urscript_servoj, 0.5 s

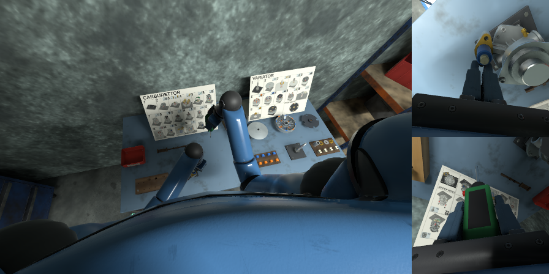R joints -8 7 121 11 -112 -27, 483 -120 288, 24 21 -95, -65 76 0, 46. L joints -41 -1 98 0 -97 -3, 343 -14 102, 0 0 -100, 70 72 0, 8. Torso joints 844. Base. Camera 93 -12 930, 45 -9 -89, -20 -98 0
servoj([-0.1390, 0.1165, 2.1205, 0.1881, -1.9514, -0.4736]) # right
rq_move(130) # right
servoj([-0.7171, -0.0233, 1.7116, 0.0026, -1.6846, -0.0554]) # left
rq_move(234) # left
set_torso([0.844])
set_base([0.000, 0.000, 0.0000])

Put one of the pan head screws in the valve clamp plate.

servoj([-0.1394, 0.1163, 2.1242, 0.1884, -1.9534, -0.4727]) # right
rq_move(168) # right
servoj([-0.7150, -0.0259, 1.7779, 0.0060, -1.7482, -0.0563]) # left
rq_move(193) # left
set_base([0.000, 0.000, -0.0001])
